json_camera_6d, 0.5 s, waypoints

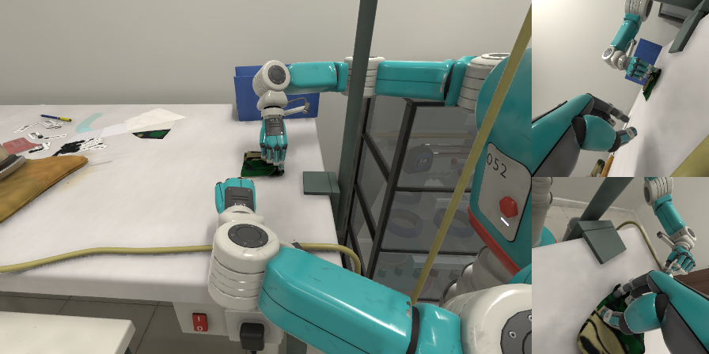R 27 -24 550, 3 82 57, 5 57 -82, 10, tips 10 16 82, 10 42 82, 4 29 49, -6 26 43, -14 26 39. L -41 40 408, -23 26 94, -4 96 -28, 3, tips 10 -22 82, 10 -40 83, 4 -29 49, -6 -27 44, -14 -26 39. Camera 1058, -3 -85 -52
{"right": {"position": [0.027, -0.024, 0.550], "rotation": [0.998, -0.050, 0.024, 0.049, 0.571, -0.819], "gripper": 0.010, "thumb": [0.010, 0.016, 0.082], "index": [0.010, 0.042, 0.082], "middle": [0.004, 0.029, 0.049], "ring": [-0.006, 0.026, 0.043], "little": [-0.014, 0.026, 0.039]}, "left": {"position": [-0.041, 0.040, 0.408], "rotation": [0.972, 0.100, 0.212, -0.039, 0.960, -0.276], "gripper": 0.003, "thumb": [0.010, -0.022, 0.082], "index": [0.010, -0.040, 0.083], "middle": [0.004, -0.029, 0.049], "ring": [-0.006, -0.027, 0.044], "little": [-0.014, -0.026, 0.039]}}

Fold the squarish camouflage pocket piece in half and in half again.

{"right": {"position": [0.027, -0.023, 0.552], "rotation": [0.998, -0.051, 0.023, 0.047, 0.545, -0.837], "gripper": 0.015, "thumb": [0.010, 0.016, 0.082], "index": [0.009, 0.052, 0.083], "middle": [0.004, 0.029, 0.048], "ring": [-0.006, 0.026, 0.044], "little": [-0.013, 0.026, 0.039]}, "left": {"position": [-0.041, 0.040, 0.408], "rotation": [0.972, 0.100, 0.212, -0.039, 0.961, -0.276], "gripper": 0.003, "thumb": [0.010, -0.022, 0.082], "index": [0.010, -0.040, 0.083], "middle": [0.004, -0.029, 0.049], "ring": [-0.006, -0.027, 0.044], "little": [-0.013, -0.025, 0.039]}}
